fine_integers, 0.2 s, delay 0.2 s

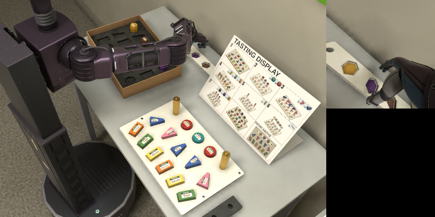R 649 -152 44, 0 0 -100, 98 -18 0, 73, tips 13 -4 104, 20 82 105, 6 81 105, -8 34 56, -18 33 50. Base. Camera -304 -921 1119, 43 45 -78, 72 -69 0
64897,-15166,4395,24124,20083,43,7260,1305,-356,10407,1972,8190,10546,557,8139,10526,-839,3378,5570,-1802,3300,5027,0,0,0

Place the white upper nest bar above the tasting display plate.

64894,-15168,4066,24115,20120,19,7259,1311,-347,10410,1966,8186,10548,550,8206,10489,-845,3388,5508,-1785,3299,5041,-17,-6,-1
